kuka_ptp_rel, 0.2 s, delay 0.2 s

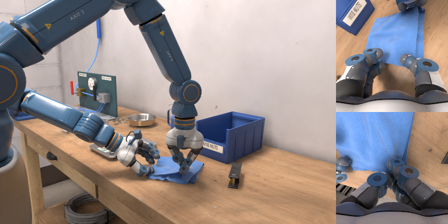R joints 40 35 -24 103 7 28 44, 272 -558 51, 1 0 -100, -31 -95 0, 0, tips 0 3 112, 19 0 115, -19 0 116. L joints -18 108 53 74 38 -23 -60, 333 -450 31, 15 -81 -57, -93 8 -35, 30, tips 0 27 115, 15 -25 118, -15 -25 117. Torso joints 283. Camera -481 -541 385, 97 4 -23, 4 -100 0

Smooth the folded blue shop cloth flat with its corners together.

R: PTP_REL {A1 -0.22, A2 -0.17, A3 -0.13, A4 -0.02, A5 -0.08, A6 0.22, A7 0.15}
L: GRIP(30.3)
